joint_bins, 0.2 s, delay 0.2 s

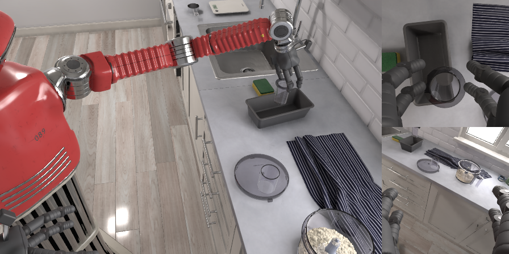R joints 42 25 -5 138 77 -91 76, 419 -81 326, 41 83 -39, 90 -31 29, 126, tips 18 -74 147, 18 74 147, -18 74 147, -18 -74 147. L joints 74 68 -36 52 -127 95 -70, 499 775 215, 23 24 -94, 73 -68 1, 56, tips 18 36 146, 18 -36 147, -18 -37 147, -18 36 147. Torso joints 486. Camera 762 -193 922, -41 57 -71, 81 58 0

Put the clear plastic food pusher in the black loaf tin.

128 128 128 128 128 128 128 255 128 128 128 128 128 128 128 128 128 128 128 128 109 130 130 125 137 111 129 114 128 128 128 128 128 128 128 129 128 128 128 128 128
